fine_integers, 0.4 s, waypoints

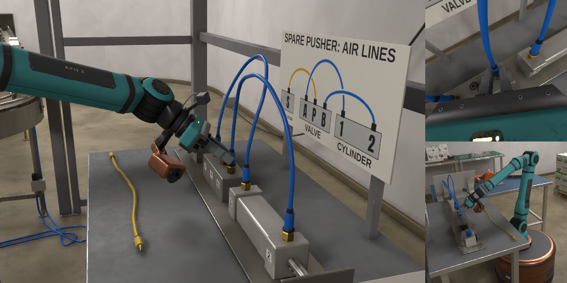R 548 188 111, 80 -10 -60, -12 -99 0, 15. Camera 467 -728 452, 4 95 -31, 100 -5 1
54825,18779,11078,27491,-1653,13848,1455

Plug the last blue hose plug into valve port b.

54844,18795,11334,27439,-1644,13983,2708
